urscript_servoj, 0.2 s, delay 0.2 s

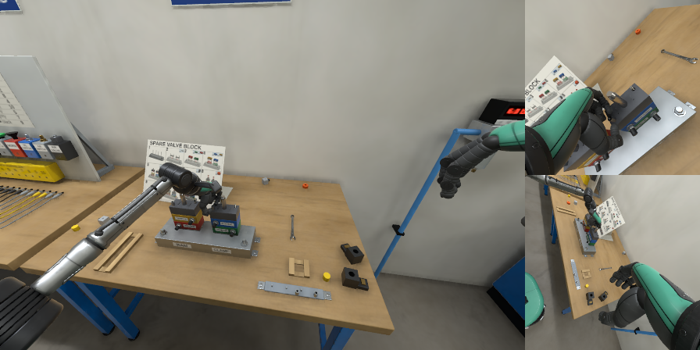R joints 96 113 -50 132 122 -84 -2, 269 -331 445, -1 0 -100, 87 50 -1, 62, tips 15 8 124, 21 85 125, 4 85 125, -13 85 122, -28 88 109. L joints 57 26 -48 78 46 -68 11, 620 103 161, -1 0 -100, -91 42 1, 12, tips 18 -28 106, 17 -66 108, 7 -43 74, -10 -40 66, -22 -39 59. Torso joints 321. Base. Camera 115 -10 601, 85 -10 -52, -11 -99 1
servoj([1.6699, 1.9657, -0.8711, 2.2976, 2.1373, -1.4747, -0.0370]) # right
rq_move(91) # right
set_thumb([0.015, 0.008, 0.124]) # right
set_index([0.021, 0.085, 0.125]) # right
set_middle([0.004, 0.085, 0.125]) # right
set_ring([-0.013, 0.085, 0.122]) # right
set_little([-0.028, 0.088, 0.109]) # right
servoj([0.9905, 0.4491, -0.8320, 1.3651, 0.7978, -1.1849, 0.1930]) # left
rq_move(223) # left
set_thumb([0.018, -0.028, 0.106]) # left
set_index([0.017, -0.066, 0.108]) # left
set_middle([0.007, -0.043, 0.074]) # left
set_ring([-0.010, -0.040, 0.066]) # left
set_little([-0.022, -0.039, 0.059]) # left
set_torso([0.321])
set_base([0.000, 0.000, 0.0000])

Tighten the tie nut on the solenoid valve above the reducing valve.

rq_move(90) # right
set_ring([-0.013, 0.086, 0.122]) # right
servoj([0.9878, 0.3005, -0.8681, 1.3716, 0.3053, -1.5103, 1.0112]) # left
rq_move(221) # left
set_thumb([0.017, -0.027, 0.106]) # left
set_ring([-0.010, -0.040, 0.065]) # left
set_base([0.000, 0.000, -0.0003])
